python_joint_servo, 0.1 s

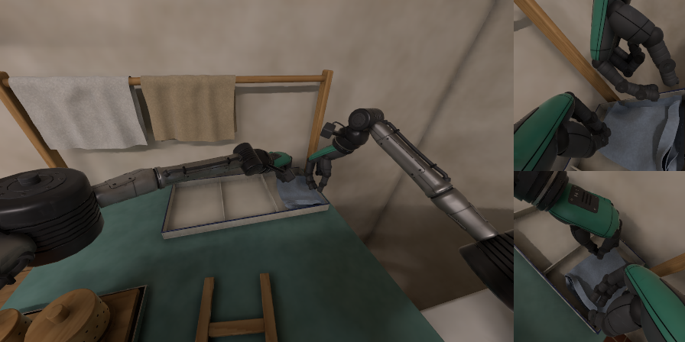R joints 65 42 -36 85 69 -94 7, 564 -234 88, -31 5 -95, 88 40 -26, 10, tips 15 34 124, 23 59 125, 6 59 125, -10 40 66, -22 39 59. L joints 94 9 -96 67 62 -27 32, 644 -156 66, 27 -26 -93, -66 65 -37, 0, tips 14 -42 125, 24 -48 125, 6 -50 125, -10 -41 62, -22 -40 56. Torso joints 242. Base. Head -6 26. Camera 149 -9 424, 83 -9 -55, -10 -100 1
right.servo_j([1.136, 0.730, -0.630, 1.483, 1.201, -1.633, 0.116])
right.gripper.move(0.010)
right.move_thumb(0.015, 0.034, 0.124)
right.move_index(0.023, 0.059, 0.125)
right.move_middle(0.006, 0.059, 0.125)
right.move_ring(-0.010, 0.040, 0.066)
right.move_little(-0.022, 0.039, 0.059)
left.servo_j([1.637, 0.150, -1.672, 1.172, 1.076, -0.478, 0.561])
left.gripper.move(0.000)
left.move_thumb(0.014, -0.042, 0.125)
left.move_index(0.024, -0.048, 0.125)
left.move_middle(0.006, -0.050, 0.125)
left.move_ring(-0.010, -0.041, 0.062)
left.move_little(-0.022, -0.040, 0.056)
torso.move(0.242)
base.move(0.000, 0.000, 0.000)
head.move(-0.098, 0.449)

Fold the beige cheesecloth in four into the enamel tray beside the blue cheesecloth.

right.servo_j([1.137, 0.732, -0.629, 1.486, 1.203, -1.637, 0.119])
right.gripper.move(0.033)
right.move_thumb(0.015, 0.021, 0.124)
right.move_index(0.023, 0.073, 0.125)
right.move_middle(0.006, 0.073, 0.125)
left.servo_j([1.643, 0.159, -1.668, 1.187, 1.073, -0.494, 0.577])
left.gripper.move(0.013)
left.move_thumb(0.015, -0.027, 0.125)
left.move_index(0.026, -0.066, 0.127)
left.move_middle(0.007, -0.068, 0.126)
left.move_ring(-0.010, -0.041, 0.064)
left.move_little(-0.022, -0.040, 0.058)
